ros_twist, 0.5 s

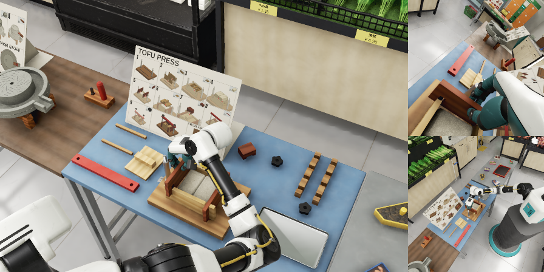R 486 -328 132, 5 8 -100, 75 65 9, 7, tips 16 35 124, 24 57 126, 7 57 126, -10 43 56, -22 42 51. Base. Camera -317 -162 1228, 62 -19 -76, -35 -94 -4

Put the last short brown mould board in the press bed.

twist: {linear: {x: 0.000, y: 0.002, z: -0.017}, angular: {x: 0.00, y: 0.00, z: 0.00}}
gripper: {position: 0.000}
thumb: {thumb_x: -0.003, thumb_y: -0.001, thumb_z: 0.002}
index: {index_x: 0.000, index_y: 0.000, index_z: 0.000}
middle: {middle_x: 0.000, middle_y: -0.002, middle_z: 0.001}
ring: {ring_x: 0.000, ring_y: 0.000, ring_z: 0.000}
little: {little_x: 0.000, little_y: 0.000, little_z: 0.000}
cmd_vel: {linear: {x: 0.000, y: 0.000}, angular: {z: 0.000}}
